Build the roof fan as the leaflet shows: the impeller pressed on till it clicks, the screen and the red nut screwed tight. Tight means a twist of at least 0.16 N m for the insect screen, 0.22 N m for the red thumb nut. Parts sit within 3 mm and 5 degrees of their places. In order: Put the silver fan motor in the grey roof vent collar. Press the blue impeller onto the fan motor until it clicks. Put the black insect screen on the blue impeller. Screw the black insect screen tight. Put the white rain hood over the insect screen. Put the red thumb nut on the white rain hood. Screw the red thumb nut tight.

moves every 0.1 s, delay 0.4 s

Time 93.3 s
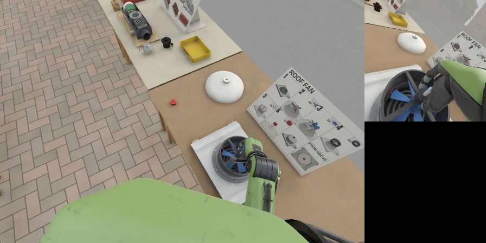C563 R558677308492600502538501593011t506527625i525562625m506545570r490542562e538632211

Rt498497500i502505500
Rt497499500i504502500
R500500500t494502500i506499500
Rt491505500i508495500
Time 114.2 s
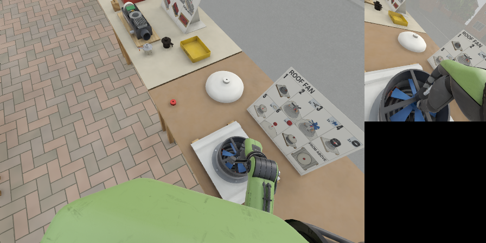C563 R558678308492600501538502593015t514526626i515568626m506543574r490540566e538632212

Rm500500497r500500497
Rt502521494m500500497r500500497
Rm500500497
Rm500500497r500500497
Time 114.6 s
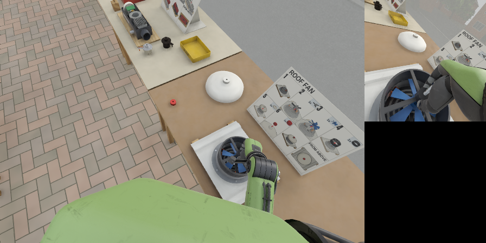C563 R558678308492600501538502593013t514527625i515567625m506543572r490540564e538632211

hold
Ri503483495m500500497r500501497
hold
Rm500500497r500501498
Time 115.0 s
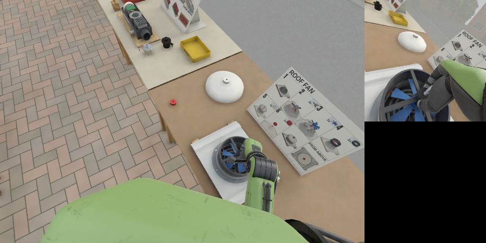C563 R558678308492600501538502593013t514527625i515567625m506544568r490540561e538632211

hold
Rm500501498r500501498
hold
hold
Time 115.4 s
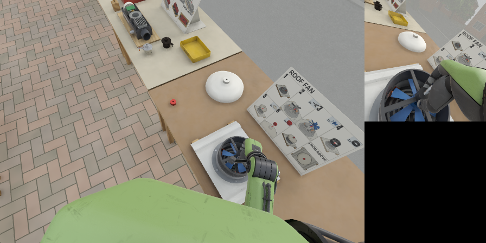C563 R558678308492600501538502593013t514527625i516567625m506544565r490541557e538632211

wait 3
Rt502514496i502487496m500500501r500500501
Rt500499500i500501500m500500502r500499502
Rt499495500i501505500m500500503
Rt494497500i505504500r500499502
Rt488502500i512500500m500500502r500500502
Rt484507500i515494500m500500502r500500502
Rt487509499i513492500r500500502
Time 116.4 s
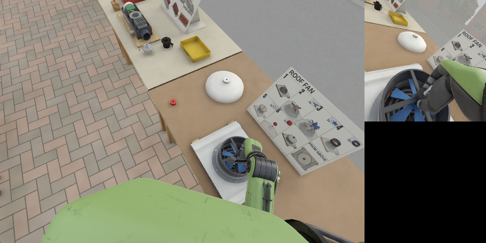C563 R558678308492600501538502593016t514525625i516568625m506544565r490542557e538632211

Rt496510499i504490499m500500502
Rt507514499i495486497r500500501
Rt513517499i490483495r500500501
Rt517512500i492488496m500500501
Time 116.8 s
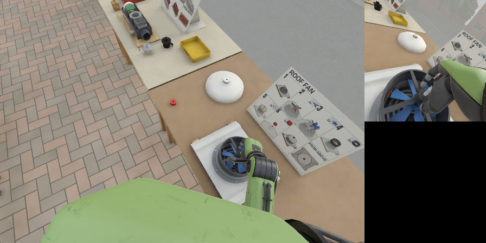C563 R558678308492600501538502593014t500527625i530567626m506544567r490541559e538632211

hold
Rt517512499i493488495
Rt517513497i493487494
Rt517514496i492487494r500500501
